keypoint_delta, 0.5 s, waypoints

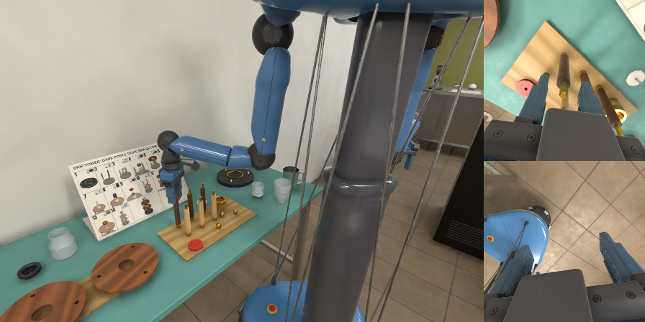R 726 488 1037, 0 100 0, 100 0 8, 94. L -248 512 803, 0 100 0, 20 0 98, 44. Base. Camera 662, 0 41 91, 100 -1 0

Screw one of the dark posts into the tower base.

R500500500 L500549500500500500500500500 B500500500
